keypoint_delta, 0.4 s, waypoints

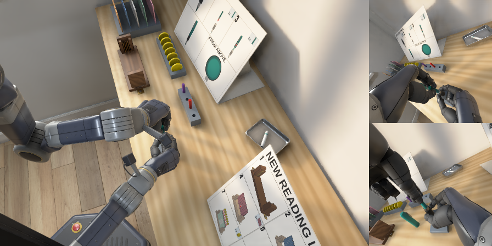R -113 817 469, -13 34 93, 99 0 14, 2, tips 15 34 124, 16 58 125, 6 45 62, -10 43 56, -22 42 51. L -112 753 465, 1 100 8, -47 7 -88, 1, tips 15 -37 124, 24 -52 125, 6 -54 126, -10 -42 56, -22 -42 51. Base. Camera 1666, -5 84 54, 100 6 0

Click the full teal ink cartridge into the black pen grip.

R500500498505500500496500499t502531486i506471485m500500500r500500499l500500499 L500498499501499505497500497t499492497i499504499m500505497r500500500l501501501 B500500500
